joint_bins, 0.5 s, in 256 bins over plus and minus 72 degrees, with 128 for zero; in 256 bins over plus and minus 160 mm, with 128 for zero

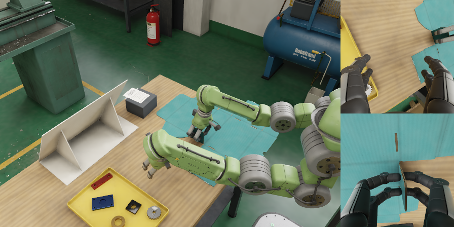R joints -30 21 41 48 45 -132 -11, 565 62 28, 11 0 -99, 4 100 0, 0, tips 18 0 123, 18 16 128, -18 18 127, -18 2 126. L joints 31 -3 89 28 83 -141 104, 536 343 129, 25 -37 -89, -37 -89 26, 119, tips 18 68 147, 18 -68 147, -18 -68 147, -18 68 147. Torso joints 646. Base. Camera 74 871 1018, 47 -57 -67, -77 -63 0

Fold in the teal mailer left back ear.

123 137 131 119 131 123 136 42 128 115 132 128 138 129 128 138 130 128 113 130 128 128 128 128 128 128 128 172 128 121 128 128 141 128 128 142 128 128 115 128 128 128 128 128
